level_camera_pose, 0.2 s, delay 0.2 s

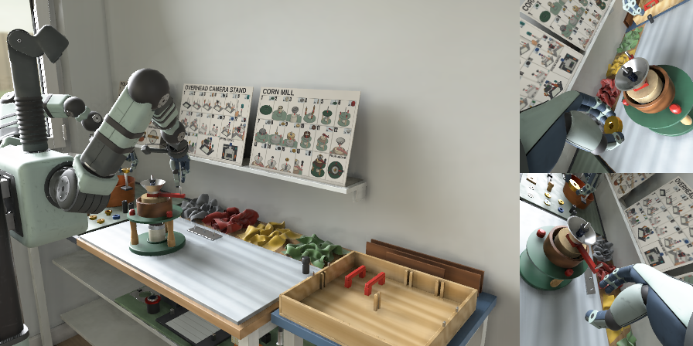R -261 374 1350, 0 100 0, 2 0 100, 39, tips 13 13 105, 20 65 106, 5 65 105, -8 34 55. L -482 377 1533, 0 100 0, -95 0 -32, 22, tips 13 -21 104, 20 -55 105, 5 -56 105, -8 -36 47. Base. Camera 657, 0 25 97, 100 1 0
R435594588500600500502500600039t500500500i500500500m500500500r500500500 L380594633500600500405500468022t500500500i500500500m500500500r500500500 B500500500

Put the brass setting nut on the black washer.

R435593588500600500502500600039m500499500r500500499 L395585625500600500402500479007t501485495i499508498m500508497
